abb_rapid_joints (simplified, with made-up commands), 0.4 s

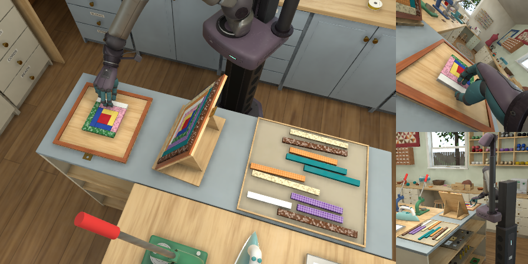R joints 29 53 -6 95 95 49 -140, 592 -166 910, 27 13 -96, 84 46 30, 25, tips 15 27 125, 24 67 125, 6 67 125, -10 41 63, -22 40 56. Torso joints 746. Base. Camera 819 525 1894, -33 -31 -89, -70 72 1
MoveAbsJ [29.2,53.1,-5.9,95.0,94.6,49.1,-140.1], v10, fine, tool0;
g_MoveTo 25.4;
Set_thumb [14.7,26.6,124.6];
Set_index [24.1,67.0,125.0];
Set_middle [6.3,67.0,125.5];
Set_ring [-9.8,41.3,63.1];
Set_little [-22.1,40.0,56.3];
Set_torso [745.6];
Set_base [0.0,0.0,0.0];

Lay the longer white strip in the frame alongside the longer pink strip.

MoveAbsJ [29.0,51.8,-6.1,95.4,93.8,49.1,-138.9], v20, fine, tool0;
g_MoveTo 26.0;
Set_thumb [14.9,27.1,124.6];
Set_index [24.2,67.2,125.0];
Set_middle [6.3,67.1,125.5];
Set_ring [-9.8,40.1,65.4];
Set_little [-21.6,39.9,59.0];
Set_base [0.0,0.2,0.0];
